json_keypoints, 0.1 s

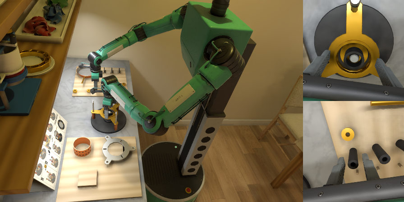R 621 -266 64, 0 0 -100, 0 -100 0, 36. L 536 3 84, 0 1 -100, -27 -96 -1, 94. Base. Camera 562 965 1015, -21 -73 -65, -98 15 14
{"right": {"points": [620.8, -266.3, 184.1, 621.2, -238.2, 64.1, 621.3, -294.3, 64.1]}, "left": {"points": [535.6, 2.6, 203.6, 520.9, -51.7, 83.3, 551.2, 58.3, 83.9]}, "base": [0.0, 0.0, 0.000]}

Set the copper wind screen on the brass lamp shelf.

{"right": {"points": [620.7, -266.3, 184.1, 621.3, -238.4, 64.1, 621.4, -294.5, 64.1]}, "left": {"points": [535.4, 3.0, 211.5, 520.9, -51.5, 91.2, 551.2, 58.5, 91.8]}}
